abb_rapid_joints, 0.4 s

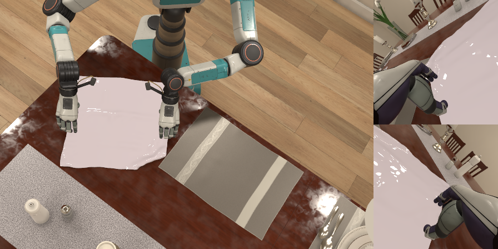R joints 1 54 11 108 44 -68 20, 484 -462 21, 0 0 -100, 98 -18 0, 62, tips 15 9 122, 21 86 123, 4 86 123, -13 87 120, -27 87 105. L joints 70 8 -82 90 29 -80 70, 547 -129 18, 0 0 -100, -98 19 0, 62, tips 15 -9 122, 21 -86 123, 4 -86 123, -12 -87 119, -28 -88 105. Torso joints 321. Camera 1191 -333 1557, -38 18 -91, 17 98 12
T_ROB_R: MoveAbsJ [0.7,54.1,10.6,107.6,44.0,-67.7,20.0], vmax, fine, tool0;
T_ROB_R: g_MoveTo 61.6;
T_ROB_R: Set_thumb [15.0,9.4,122.1];
T_ROB_R: Set_index [21.0,85.6,123.3];
T_ROB_R: Set_middle [3.8,86.3,123.2];
T_ROB_R: Set_ring [-12.7,86.7,119.7];
T_ROB_R: Set_little [-27.5,87.4,104.7];
T_ROB_L: MoveAbsJ [69.5,7.7,-82.0,89.9,29.0,-80.4,70.3], vmax, fine, tool0;
T_ROB_L: g_MoveTo 61.8;
T_ROB_L: Set_thumb [14.7,-9.1,121.8];
T_ROB_L: Set_index [20.6,-85.7,123.2];
T_ROB_L: Set_middle [4.0,-86.0,123.1];
T_ROB_L: Set_ring [-12.3,-86.6,119.2];
T_ROB_L: Set_little [-27.5,-87.5,104.8];
Set_torso [320.5];

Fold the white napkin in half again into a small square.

T_ROB_R: MoveAbsJ [0.5,53.4,9.8,106.6,43.2,-66.5,19.5], vmax, fine, tool0;
T_ROB_R: g_MoveTo 61.8;
T_ROB_R: Set_thumb [14.6,9.1,122.1];
T_ROB_R: Set_index [21.0,85.2,123.4];
T_ROB_R: Set_middle [3.7,86.5,123.2];
T_ROB_R: Set_ring [-12.6,86.1,119.6];
T_ROB_R: Set_little [-27.4,87.0,104.7];
T_ROB_L: MoveAbsJ [68.6,7.5,-82.4,88.8,28.1,-79.2,70.3], vmax, fine, tool0;
T_ROB_L: g_MoveTo 62.1;
T_ROB_L: Set_thumb [14.8,-9.0,121.8];
T_ROB_L: Set_middle [4.0,-85.7,123.1];
T_ROB_L: Set_ring [-12.3,-86.2,119.2];
T_ROB_L: Set_little [-27.5,-87.7,104.8];
